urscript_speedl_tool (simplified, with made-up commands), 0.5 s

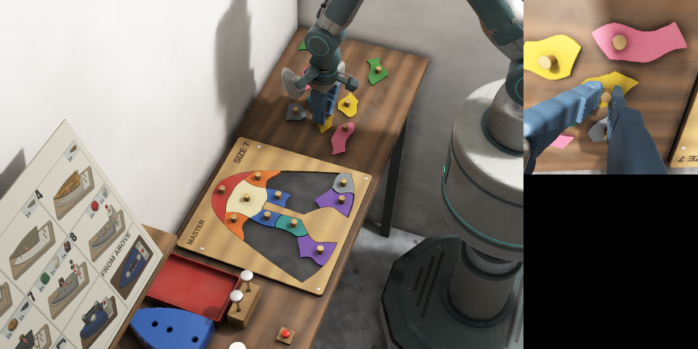R 83 1318 1233, -3 100 -4, -62 -5 -78, 13. Camera 1336, -4 78 63, 100 5 0

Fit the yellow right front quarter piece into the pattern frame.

speedl(in_tool([0.000, 0.000, -0.033, 0.00, 0.00, 0.00]), a=5)
rq_move(230)
